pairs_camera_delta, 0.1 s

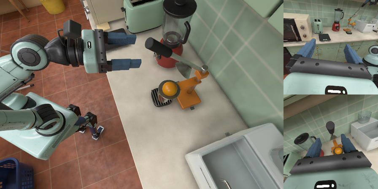R -22 -115 366, 95 -10 28, 18 94 -30, 65. L -778 -384 698, 99 -4 14, 8 94 -33, 94. Camera 753, -3 -42 -91

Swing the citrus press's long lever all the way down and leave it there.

R: position x=+0 y=-1 z=-22 rotation rx=+1.0 ry=+1.1 rz=-2.5 | L: position x=+0 y=+0 z=+0 rotation rx=+0.0 ry=-0.1 rz=+0.0
